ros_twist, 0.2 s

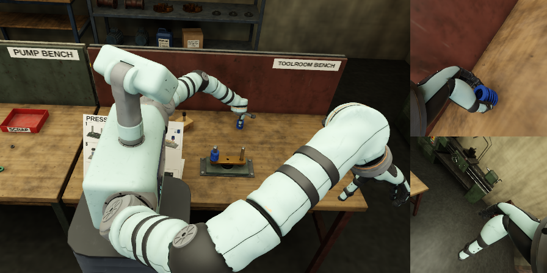R 507 -240 616, 0 0 -100, 100 0 0, 81, tips 13 -10 103, 18 89 104, 3 90 105. L 410 689 36, -1 0 -100, -26 -97 0, 35, tips 13 -11 105, 18 -58 106, 3 -59 106. Base. Camera 176 -603 1083, 3 74 -67, 100 0 4

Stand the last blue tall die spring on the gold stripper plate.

right_twist: {linear: {x: 0.000, y: 0.000, z: 0.000}, angular: {x: 0.00, y: 0.00, z: 0.00}}
right_gripper: {position: 0.081}
right_thumb: {thumb_x: 0.000, thumb_y: 0.000, thumb_z: 0.000}
right_index: {index_x: 0.000, index_y: 0.000, index_z: 0.000}
right_middle: {middle_x: 0.000, middle_y: 0.000, middle_z: 0.000}
left_twist: {linear: {x: 0.000, y: 0.000, z: 0.000}, angular: {x: 0.00, y: 0.00, z: 0.00}}
left_gripper: {position: 0.019}
left_thumb: {thumb_x: -0.001, thumb_y: -0.038, thumb_z: -0.005}
left_index: {index_x: 0.000, index_y: 0.000, index_z: 0.000}
left_middle: {middle_x: 0.000, middle_y: 0.010, middle_z: -0.004}
cmd_vel: {linear: {x: 0.000, y: 0.000}, angular: {z: 0.00}}
